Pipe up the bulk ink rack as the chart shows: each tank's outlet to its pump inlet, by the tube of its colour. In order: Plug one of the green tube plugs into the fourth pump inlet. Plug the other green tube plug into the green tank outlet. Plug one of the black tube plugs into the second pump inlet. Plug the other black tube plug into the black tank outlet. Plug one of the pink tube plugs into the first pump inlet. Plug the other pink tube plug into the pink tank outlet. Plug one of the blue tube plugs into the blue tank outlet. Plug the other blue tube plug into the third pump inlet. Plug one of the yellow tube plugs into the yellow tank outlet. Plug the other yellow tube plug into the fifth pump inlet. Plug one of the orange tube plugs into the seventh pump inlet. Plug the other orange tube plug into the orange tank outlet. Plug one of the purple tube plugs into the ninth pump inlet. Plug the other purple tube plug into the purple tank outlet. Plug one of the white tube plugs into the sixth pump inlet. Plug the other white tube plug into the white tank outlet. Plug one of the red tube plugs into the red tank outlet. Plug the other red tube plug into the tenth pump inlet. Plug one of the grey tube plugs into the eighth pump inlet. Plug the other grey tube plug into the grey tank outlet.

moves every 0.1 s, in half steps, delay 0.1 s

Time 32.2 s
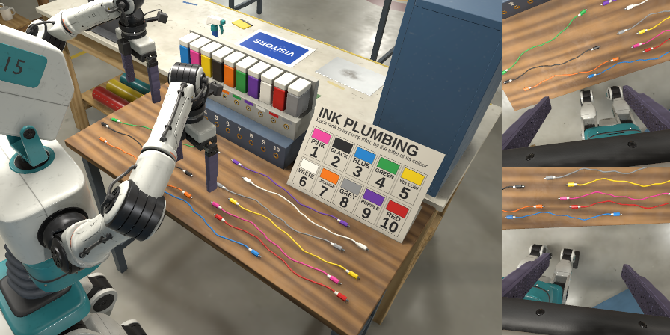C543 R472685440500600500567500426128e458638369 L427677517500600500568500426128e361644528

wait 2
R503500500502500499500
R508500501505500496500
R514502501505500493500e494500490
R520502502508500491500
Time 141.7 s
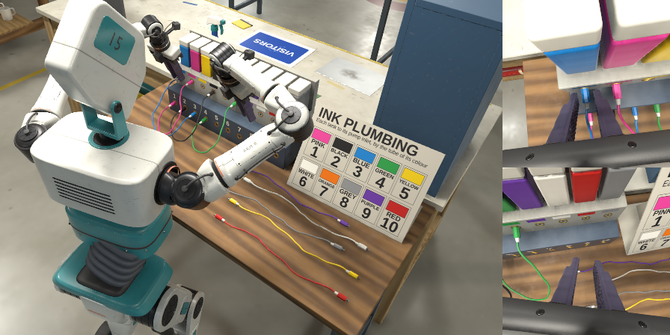C543 R505711536530593522558500419026e533661464 L435729620523593530580500440027e361677553

hold
hold
hold
L496490497
L493480495
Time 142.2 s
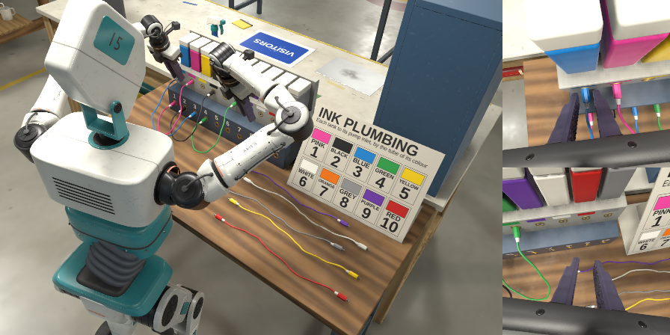C543 R505711536530593522559500419026e533661464 L435729620523593530580500440025e361677553

R504500498500502500500 L487468482500496500500
R508500498500504500500 L481458469498490501500
R513500498500504500500 L474452455498482501500
R517500498500506500500 L471452445500476500500e460456482
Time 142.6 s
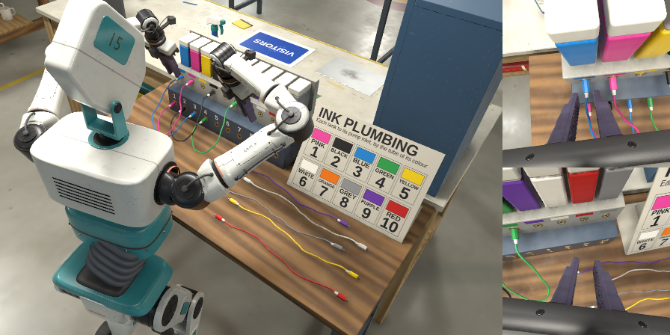C543 R507711536530593522557500418026e533661464 L431720615521593531583500444025e357673552

R519500498500508500500 L469460440501472502500
R518500496500508500500e501496493 L469470440498470501500
R518500496499506498500 L470480443498468501500
R516500497499506498500 L469486446498468501500
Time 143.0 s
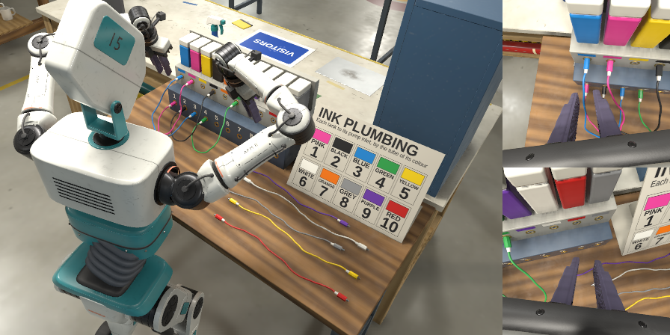C543 R511711535532593520552500415026e534661463 L425712601514592535593500464025e348664548

R516500497500506500500 L473492449498468501500
R516500497500506500500 L478494449498470501500
R517500498500506500500 L480496450498470501500
R515498499500506500500 L481498451498468501500
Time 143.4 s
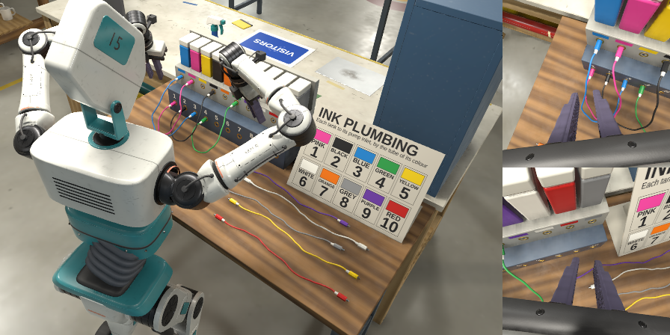C543 R514711534533593518549500413026e535662462 L419710590505593538599500487025e344660545

R513500498500506500500 L481502451498468501500
R512502497500504500500 L483502451498468501500
R512500497500504500500 L486504451498468501500
R510500497500504500500 L486506453500470500500
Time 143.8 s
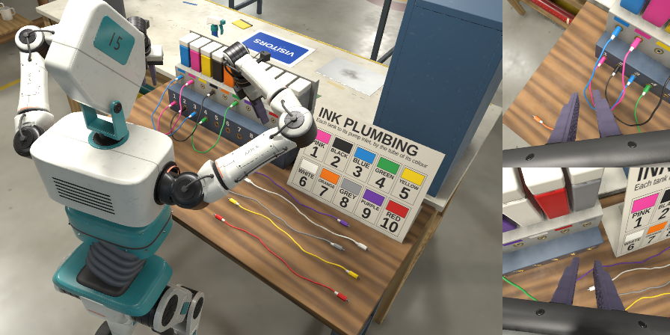C543 R517711534533593517545500411026e535662461 L415710579495593537599500512025e344656543

R509500500500504500500 L486506453500470500500
R509500500 L488504452498468501500e512480488
R508500498500502500500 L490506452498468501500
R508500498500504500500 L490510452498468501500
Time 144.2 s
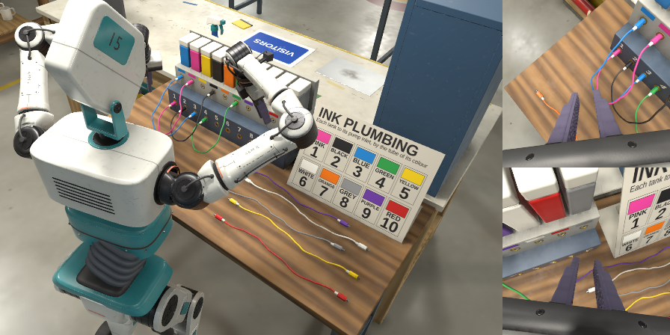C543 R519711534533593516543500410026e536663460 L412712568486593535593500536025e346653541

L493512452499470498500
R503500501 L494512454500470500500
R504500500 L496510460498472501500
R504500500500502500500 L499510465498476501500
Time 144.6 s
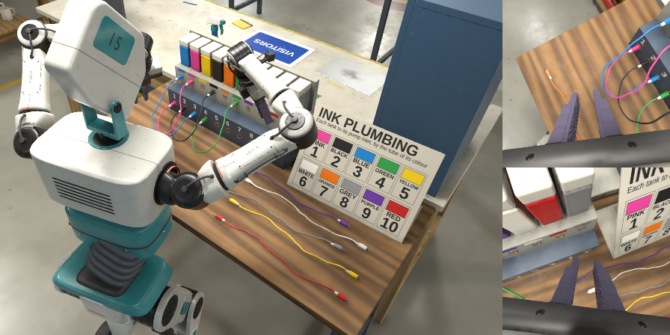C543 R520711534534593515541500409026e536663460 L411714558478593531582500557025e350650539

L500510473500482500500
L499508480500486500500
L500504487499490498500
L503502492500494500500
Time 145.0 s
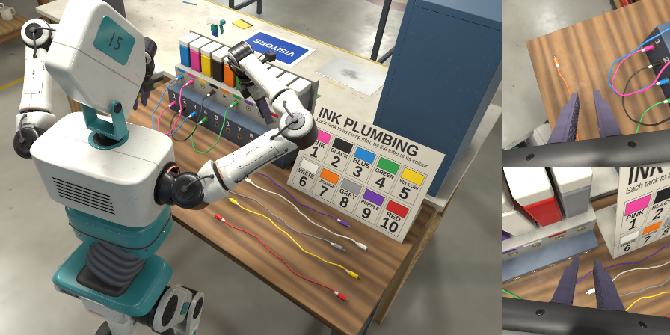C543 R521711534534593515541500409026e536663460 L411716552475593528574500567025e353649538

hold
hold
hold
hold
B500500493
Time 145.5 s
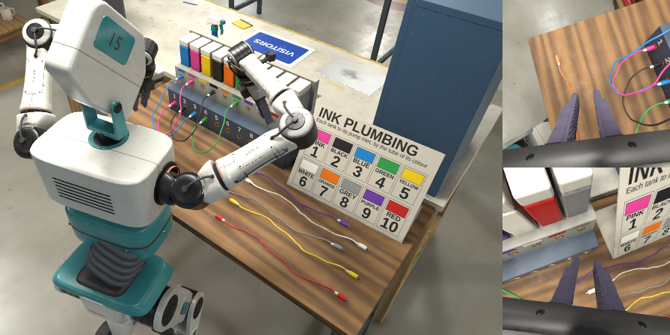C543 R521711534534593515541500409026e536663460 L411716552474593527573500568025e354648538

B500500482
B500500470
R503502496 B500500458
L502500499 B500500448
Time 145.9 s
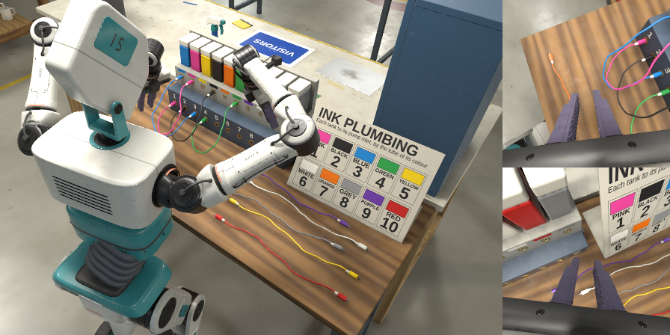C543 R526711526535593513534500406026e536663454 L418716551476593529577500563025e358648541

B500500439
B500500433
B500500429
R500500497 B500500426
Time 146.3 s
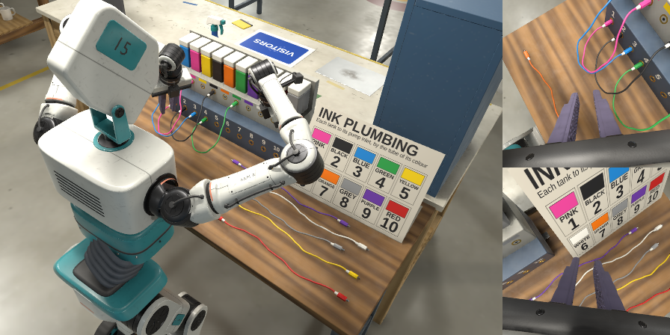C543 R540712502537593506516500401026e536663430 L438716548482593533588500547025e377648549

B500500426
B500500429
L500500500 B500500433
R499498502 B500500439
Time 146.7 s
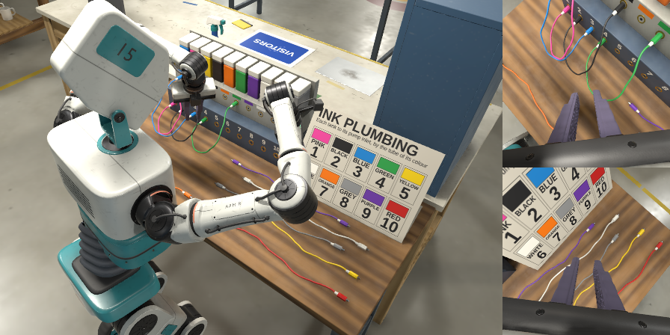C543 R549712471537593498493500400026e529663402 L460716539490593536597500526025e401648553

B500500448
B500500458
R501500503 L499500502 B500500469
B500500481
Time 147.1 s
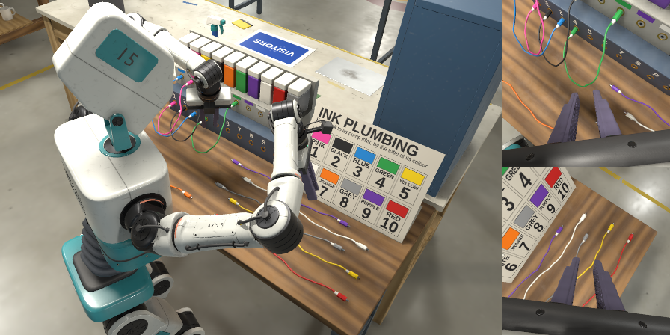C543 R551711449536593492478500402026e520663383 L474716530495593538599500511025e419648553

L499500502
R498500504
L499500502
hold
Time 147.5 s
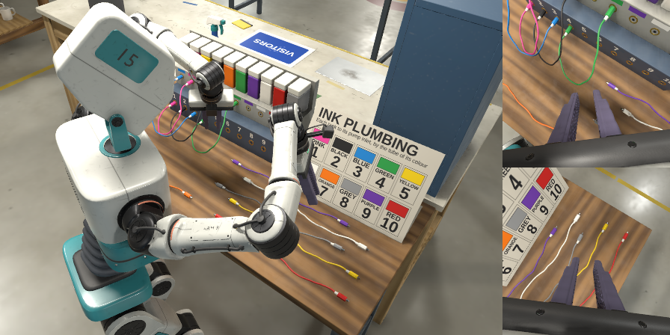C543 R551711447536593491476500403026e518663379 L475716529496593538600500509025e422648553

hold
R504502496500502500500 L501502494500496500500
R511506492500504500500 L504504487500492500500
R521510484500508500500 L508506475500486500500
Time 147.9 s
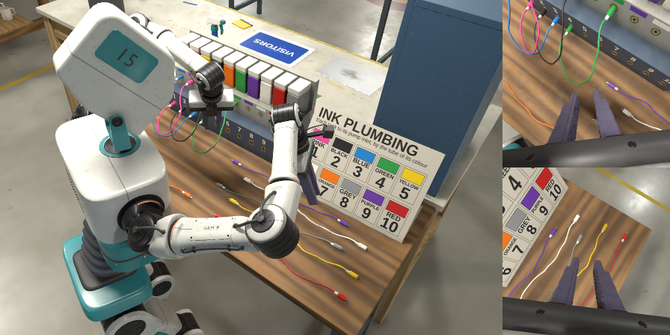C543 R551712447536593491475500403026e518663380 L475716528496593537599500511025e422648553

R532514476500510500503 L512508463500480500500
R539518470500512500500 L515512456500474500500
R542522469500514500500 L517516453500472500500
R545526469501516498500 L520518452500470500500
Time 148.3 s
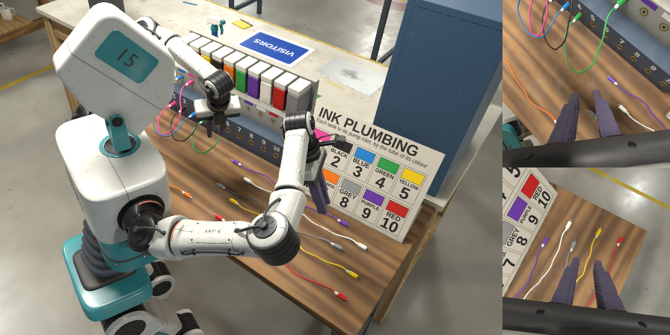C543 R559715441535593488467500406026e518666378 L478719519489593536596500528025e429648546

R545528467501516498503 L520522452498470499503
R545530467500514500495 L520526450498470499500
R542536469498514499500 L522528451498470499500e537510456
R541540471498516499500 L524534452501470498500
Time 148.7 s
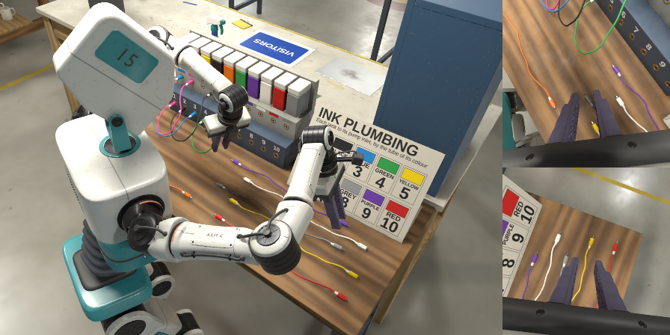C543 R569722434533593484456500410029e520670375 L483724508481593532587501550025e439650537

R542544474501516498504 L525540450501470498503
R540550473501514498500 L527548451498472499495
R536558473501514498500e504516497 L527554455498472499500
R528566476500514500500 L527562460500474500500
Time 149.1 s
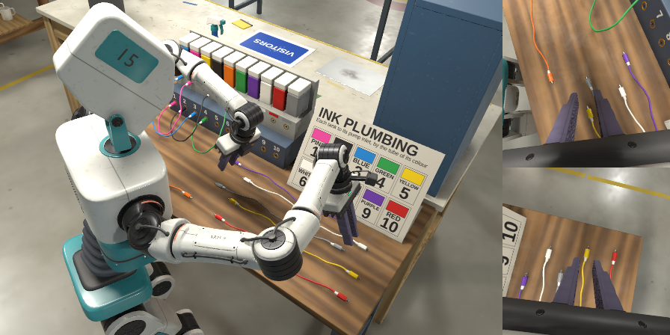C543 R578733428531593480446500416023e521674375 L489733497474593527573500568028e448655527

R521566479500512500500 L527566464501478498500
R517564484501508498500 L523562476499484497500
R510556489501504498500 L517554484499490497500
R504544496500502500500 L511546492498494499500
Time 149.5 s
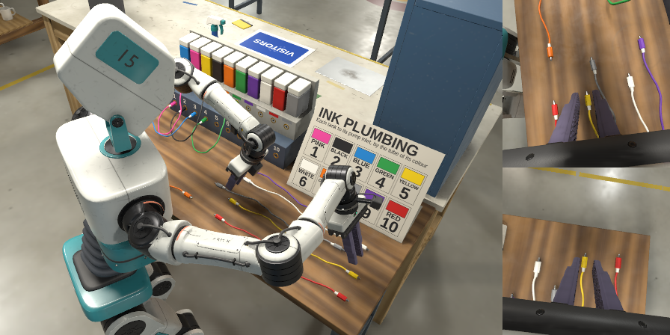C543 R582747423530593477439500421023e522679375 L494747491470593523562500579023e456665520

R503536499500502500500 L505536494500496500500
R502524501 L504524497
R501514503 L500514500
R499506502 L498506499
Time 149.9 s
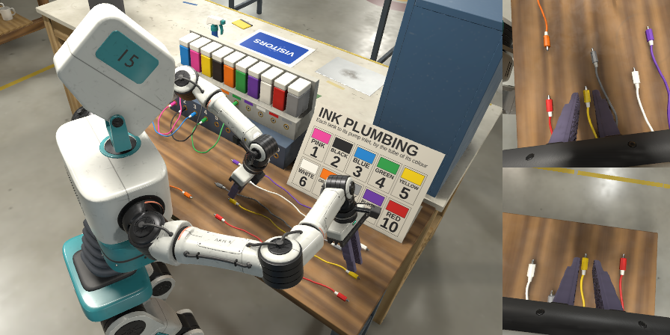C543 R583754423529593477438500422023e523682375 L495754490470593522559500580023e459670518

L500502500
hold
hold
R500506500 L500506500
R500514500 L500512500
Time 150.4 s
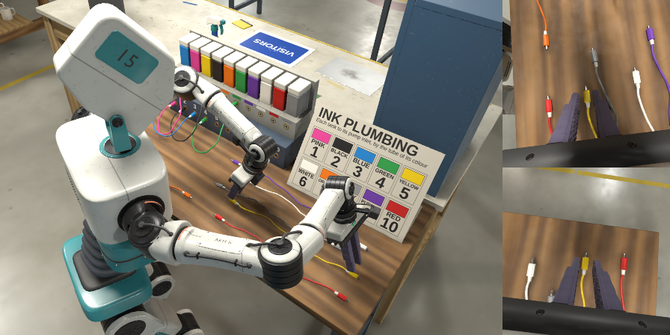C543 R583755423530593477438500421023e523682375 L495755490470593522560500580023e459670519

R498526499500498500500 L500522500
R498534499 L501530498
R500534500500498500500 L501532498
R502530501 L503528499498500499500e507524508
